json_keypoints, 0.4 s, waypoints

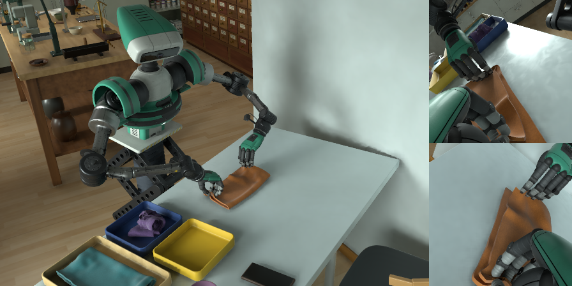R 383 -81 19, 0 6 -100, 13 99 6, 2, tips 15 44 119, 20 61 124, 4 61 123, -13 61 121, -28 64 109. L 403 154 45, -2 -17 -99, 13 98 -17, 0, tips 14 -46 121, 20 -59 125, 4 -56 124, -12 -52 122, -28 -55 109. Base. Camera 1377 -1274 1075, -55 69 -47, 80 60 -6
{"right": {"points": [382.6, -89.0, 138.4, 381.6, -92.2, 18.0, 384.5, -70.6, 19.4], "thumb": [15.2, 44.1, 119.5], "index": [20.5, 60.9, 123.7], "middle": [3.9, 61.1, 122.8], "ring": [-12.7, 61.3, 121.4], "little": [-27.8, 63.6, 109.0]}, "left": {"points": [405.5, 173.8, 162.8, 404.5, 163.6, 42.8, 401.9, 144.1, 46.2], "thumb": [14.4, -46.3, 121.1], "index": [20.2, -58.9, 125.0], "middle": [3.5, -56.1, 124.2], "ring": [-12.4, -52.4, 121.8], "little": [-27.6, -54.9, 109.3]}, "base": [0.0, 0.0, 0.000]}

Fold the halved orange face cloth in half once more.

{"right": {"points": [382.6, -86.8, 138.2, 381.8, -89.4, 17.8, 384.4, -69.6, 19.0], "thumb": [17.5, 52.1, 116.8], "index": [20.0, 52.8, 121.1], "middle": [3.9, 58.1, 122.8], "ring": [-12.7, 58.9, 121.4], "little": [-27.8, 60.7, 109.0]}, "left": {"points": [405.8, 173.9, 162.7, 404.7, 163.7, 42.7, 402.1, 144.1, 46.1], "thumb": [18.0, -64.1, 112.3], "index": [19.7, -44.1, 119.1], "middle": [4.1, -50.2, 121.4], "ring": [-12.4, -53.0, 121.8]}, "base": [0.2, 0.0, 0.000]}
